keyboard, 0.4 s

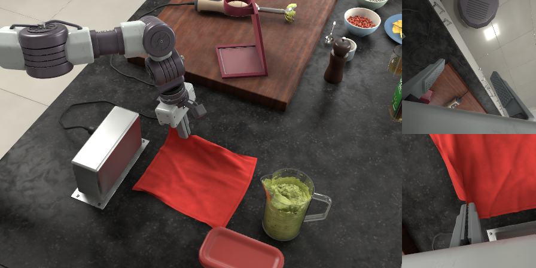R -15 981 874, 21 98 -5, -45 5 -89, 2. L -359 708 1265, 0 100 0, -36 0 93, 104. Camera 1025, 2 74 67, 100 -2 0

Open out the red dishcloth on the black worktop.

R> a34 r33 s59 i6 q1 j1 x2
